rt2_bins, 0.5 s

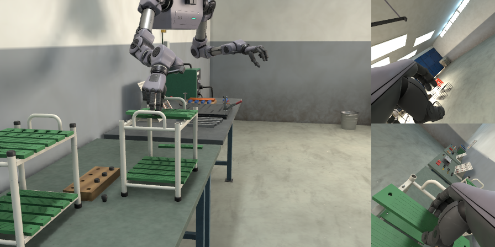R 492 -682 300, -2 -3 -100, 46 -89 2, 37, tips 13 15 124, 22 67 125, 5 67 126, -12 43 56, -28 40 51. L 394 280 431, 63 -11 -77, -74 24 -63, 43, tips 15 -18 124, 23 -76 126, 5 -75 126, -11 -40 66, -27 -38 60. Base. Camera 1444 -1697 556, -62 76 -21, 78 63 0

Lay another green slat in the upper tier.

0 128 128 125 129 128 128 197 129 129 127 128 128 128 128 127 127 128 128 128 128 128 128 128 128 128 128 128 128 142 128 128 128 128 128 128 128 128 128 128 128 128 128 128 128 128 128 128
